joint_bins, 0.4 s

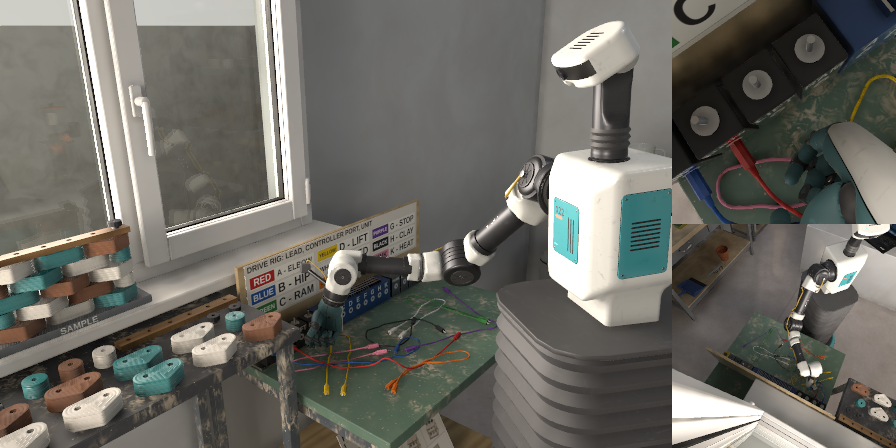R joints 23 34 73 -147 76 -68, 557 -359 50, 57 49 -67, -20 -70 -68, 11, tips 17 29 106, 18 66 108, 6 43 74, -10 41 66, -21 39 60. Torso joints 306. Base. Camera 634 899 783, -12 -94 -30, -99 14 -4

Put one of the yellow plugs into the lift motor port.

109 128 156 127 117 53 30 128 128 128 128 128 128 128 128 128 128 128 128 128 128 128 128 128 128 128
